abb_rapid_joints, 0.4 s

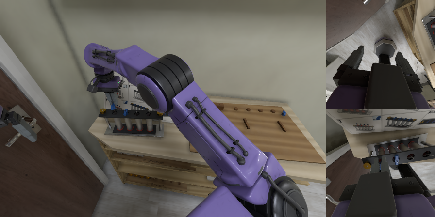R joints 130 -14 -1 52 37 -92 73, 635 -125 1021, 0 -1 -100, -60 -80 0, 9. L joints 158 14 23 89 5 -90 49, 512 186 1106, 0 0 -100, 0 -100 0, 94. Torso joints 704. Base. Head -34 43. Camera 119 -46 1425, 60 -41 -69, -56 -83 0
T_ROB_R: MoveAbsJ [129.6,-14.0,-0.8,51.8,36.8,-92.2,72.6], vmax, fine, tool0;
T_ROB_R: g_MoveTo 8.8;
T_ROB_L: MoveAbsJ [157.8,13.9,23.0,89.5,5.2,-89.8,49.4], vmax, fine, tool0;
T_ROB_L: g_MoveTo 94.0;
Set_torso [704.2];
Set_base [0.0,0.0,0.0];
Set_head [-34.1,43.4];

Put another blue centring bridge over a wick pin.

T_ROB_R: MoveAbsJ [129.0,-13.0,1.5,53.1,33.2,-89.4,72.5], vmax, fine, tool0;
T_ROB_R: g_MoveTo 0.0;
T_ROB_L: MoveAbsJ [157.8,13.9,23.0,89.6,5.1,-89.7,49.4], vmax, fine, tool0;
